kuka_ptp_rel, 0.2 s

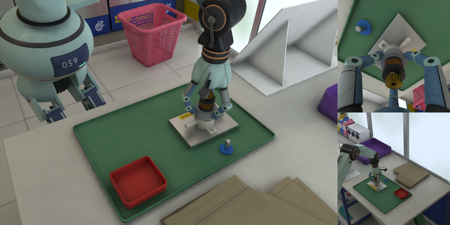R joints -5 43 79 -1 50 -166, 571 51 70, -1 0 -100, -99 14 0, 51, tips 0 -33 146, 28 17 146, -29 17 146. Torso joints 254. Camera 822 -419 531, -46 58 -68, 77 64 3

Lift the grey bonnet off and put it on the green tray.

PTP_REL {A1 0.04, A2 -0.46, A3 0.30, A4 0.01, A5 0.14, A6 -0.05}
GRIP(35.9)
